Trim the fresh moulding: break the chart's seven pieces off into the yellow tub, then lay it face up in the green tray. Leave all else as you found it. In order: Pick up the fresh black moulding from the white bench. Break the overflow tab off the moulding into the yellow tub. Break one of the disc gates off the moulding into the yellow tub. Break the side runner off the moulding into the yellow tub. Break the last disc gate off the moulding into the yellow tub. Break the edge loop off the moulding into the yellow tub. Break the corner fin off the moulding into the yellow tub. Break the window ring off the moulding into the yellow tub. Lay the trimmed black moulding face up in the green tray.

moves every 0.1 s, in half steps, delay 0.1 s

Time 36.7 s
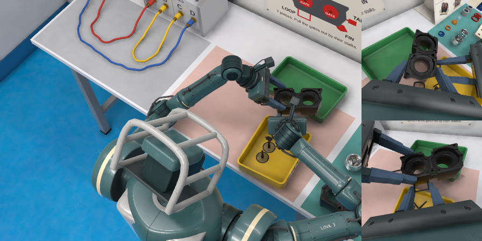C557 R534876488508568573599500490036e575855388 L531872500570572493491499400073e434876496

R497486485
R498490487
hold
R498498499
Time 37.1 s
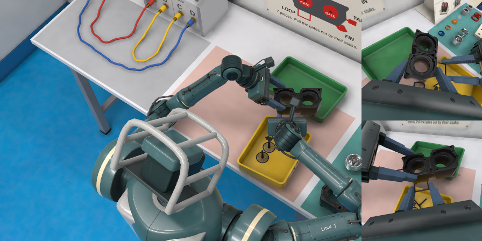C557 R534873485508567573599500489036e576853386 L531872500569572493491499400073e434876496

hold
hold
R499512481496498503500
R499526463492498502500
R503546461490498502500
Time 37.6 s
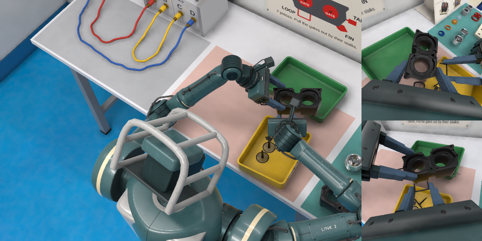C557 R533874484507568573600500490036e576853385 L531872500569572493491499400073e434876496

R505560469488496501500
R507556479491498500500
R506542485494498499500
R504524493
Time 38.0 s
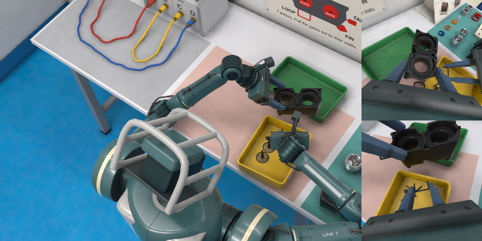C557 R534884477505573568600500492036e576857379 L531872500569572493491499400073e434876496

hold
R500500500
hold
R500498500500500500514
R500500500500500500508
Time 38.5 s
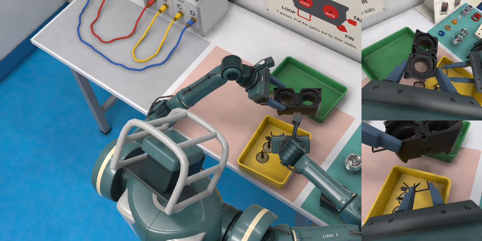C557 R535888476505574567600500492036e576858378 L531872500569572493491499400073e434876496

R500500500
hold
R501496498500500500506
R504480493502496496500 L500498500496502500500
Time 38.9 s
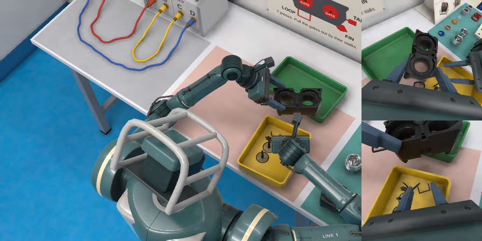C557 R535888476505574567600500492044e576858378 L531872500569572493491499400073e434876496

R504462488504490493500 L498498499492504502500
R506462489507482488500e506474476 L495498497487506502500
R506468492508474484466 L491498495482508504500
R507472490510472481500 L488500496481508506500
